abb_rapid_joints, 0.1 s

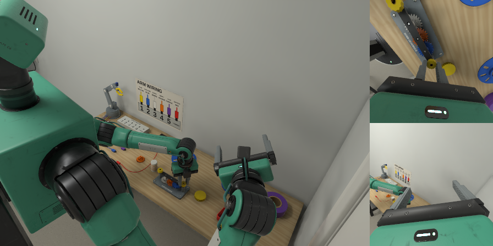R joints 7 32 53 137 -83 82 -40, 411 -401 554, 80 59 -7, 56 -71 43, 110. L joints 44 -3 -66 74 -142 95 123, 530 -115 76, 0 0 -100, 86 -50 0, 24. Torso joints 790. Base. Camera -59 -610 970, 61 53 -59, 68 -73 5
T_ROB_R: MoveAbsJ [6.5,32.1,53.3,136.8,-82.9,82.4,-39.5], vmax, fine, tool0;
T_ROB_R: g_MoveTo 110.0;
T_ROB_L: MoveAbsJ [43.7,-2.7,-66.2,73.6,-141.5,95.2,123.2], vmax, fine, tool0;
T_ROB_L: g_MoveTo 24.3;
Set_torso [790.4];
Set_base [0.0,0.0,0.0];

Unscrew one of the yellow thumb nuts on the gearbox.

T_ROB_L: MoveAbsJ [43.5,-2.7,-65.9,73.7,-141.7,95.4,124.4], vmax, fine, tool0;
T_ROB_L: g_MoveTo 12.2;
Set_base [-0.1,0.0,0.0];
